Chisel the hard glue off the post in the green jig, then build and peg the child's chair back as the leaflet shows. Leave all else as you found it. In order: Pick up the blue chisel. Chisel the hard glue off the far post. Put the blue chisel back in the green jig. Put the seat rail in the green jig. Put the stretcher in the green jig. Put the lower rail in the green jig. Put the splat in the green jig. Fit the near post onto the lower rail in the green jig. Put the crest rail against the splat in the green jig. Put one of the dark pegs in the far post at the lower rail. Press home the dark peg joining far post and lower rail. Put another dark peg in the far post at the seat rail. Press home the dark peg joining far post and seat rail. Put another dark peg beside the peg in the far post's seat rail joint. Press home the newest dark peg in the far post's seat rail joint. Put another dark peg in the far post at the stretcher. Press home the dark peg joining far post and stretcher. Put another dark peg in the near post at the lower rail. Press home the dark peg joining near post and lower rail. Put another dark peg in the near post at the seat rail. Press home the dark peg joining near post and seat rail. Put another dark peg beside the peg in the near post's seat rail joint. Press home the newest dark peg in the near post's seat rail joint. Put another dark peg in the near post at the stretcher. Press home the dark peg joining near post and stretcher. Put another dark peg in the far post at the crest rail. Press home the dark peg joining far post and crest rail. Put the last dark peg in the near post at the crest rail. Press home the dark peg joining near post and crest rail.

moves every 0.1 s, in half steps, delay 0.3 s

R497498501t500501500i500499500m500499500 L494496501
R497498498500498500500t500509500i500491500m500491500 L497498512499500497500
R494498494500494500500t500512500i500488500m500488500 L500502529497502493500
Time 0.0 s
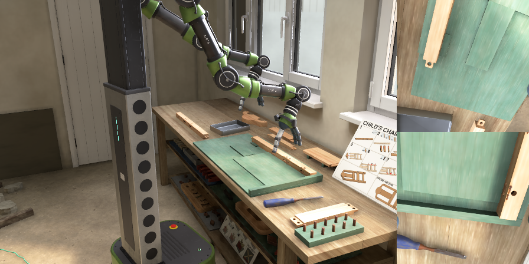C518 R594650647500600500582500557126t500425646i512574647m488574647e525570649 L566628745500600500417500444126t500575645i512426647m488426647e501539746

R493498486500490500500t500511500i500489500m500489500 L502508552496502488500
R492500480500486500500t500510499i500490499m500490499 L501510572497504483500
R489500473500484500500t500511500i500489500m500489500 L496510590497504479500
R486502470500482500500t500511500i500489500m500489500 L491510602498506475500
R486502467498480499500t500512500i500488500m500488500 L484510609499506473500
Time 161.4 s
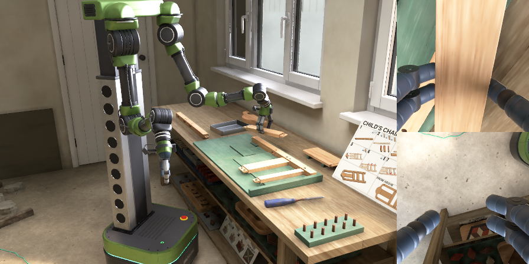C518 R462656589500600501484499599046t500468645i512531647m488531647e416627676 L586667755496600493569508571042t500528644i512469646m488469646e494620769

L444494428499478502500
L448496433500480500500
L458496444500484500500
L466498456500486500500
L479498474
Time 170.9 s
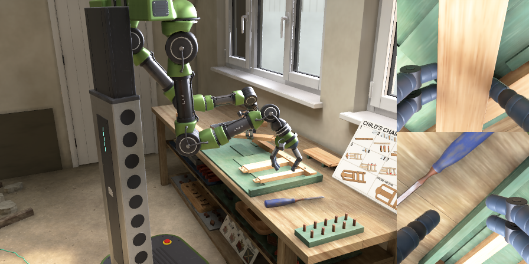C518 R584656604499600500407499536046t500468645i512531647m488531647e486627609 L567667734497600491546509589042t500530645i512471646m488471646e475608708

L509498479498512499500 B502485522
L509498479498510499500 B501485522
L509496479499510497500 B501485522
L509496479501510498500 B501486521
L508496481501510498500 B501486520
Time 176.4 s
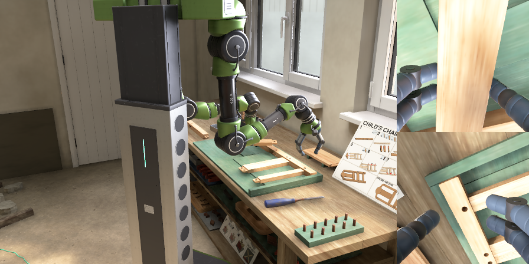C518 R618656644499600500400499494046t500468645i512531647m488531647e527627607 L562670718499600492509508599042t500530645i512471646m488471646e479611678

L489506455501470503500
L489510455501470503500
L487512454502470501500
L489522455502472501500
L490530460499476502500
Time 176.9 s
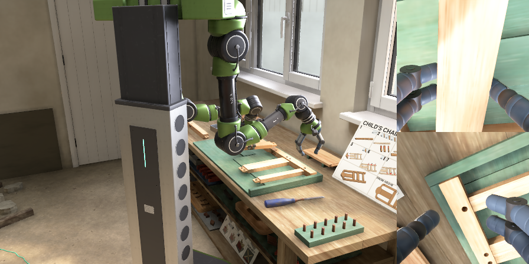C518 R618656644499600500400499494046t500468645i512531647m488531647e527627607 L561672709500600493487507599042t500530645i512471646m488471646e479612674

L493534467499480502500
L493530474499484502500
L494520484
L495508492
hold
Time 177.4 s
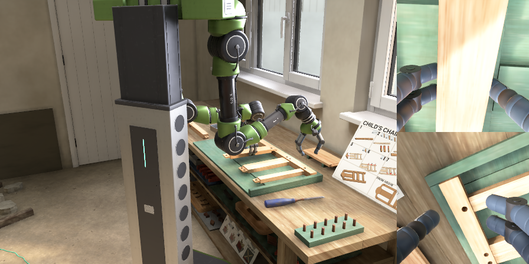C518 R618656644499600500400499494046t500468645i512531647m488531647e527627607 L559677700500600493468507595042t500530645i512471646m488471646e480611671

hold
L500500500
L502502501
L502506501
L502508501
L502508501
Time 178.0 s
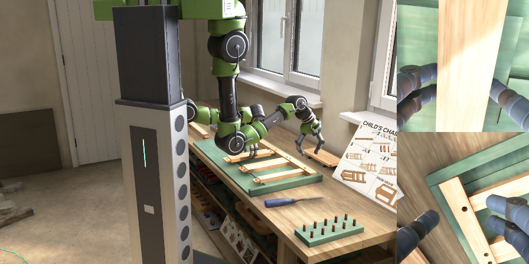C518 R618656644499600500400499494046t500468645i512531647m488531647e527627607 L559680698500600493464506593042t500530645i512471646m488471646e481611670

L502510504
L501508503501502498500
L499506502
L497504501
hold
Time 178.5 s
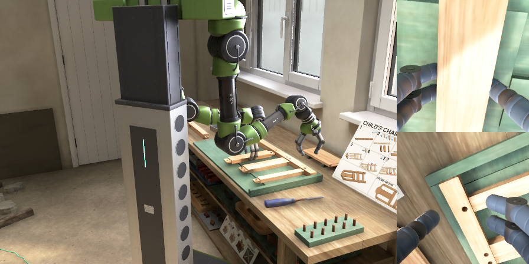C518 R618656644499600500400499494046t500468645i512531647m488531647e527627607 L559682699500600493464506593042t500530645i512471646m488471646e482610671

hold
L500500500
L502500501
L504500501499500502500
L506500502
L506500502
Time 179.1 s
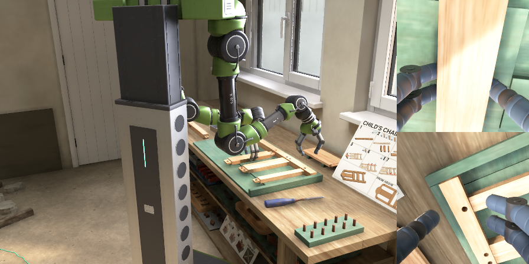C518 R618656644499600500400499494046t500468645i512531647m488531647e527627607 L560683699500600493465506593042t500530645i512471646m488471646e482610671

L506500502
L506498502
L506498502
L506500502
hold
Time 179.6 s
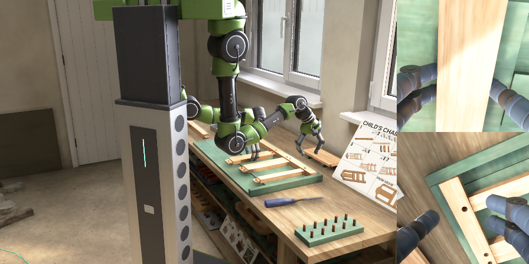C518 R618656644499600500400499494046t500468645i512531647m488531647e527627607 L561683699499600493465506593042t500530645i512471646m488471645e485608671

hold
L500500500
hold
hold
hold
L500500500
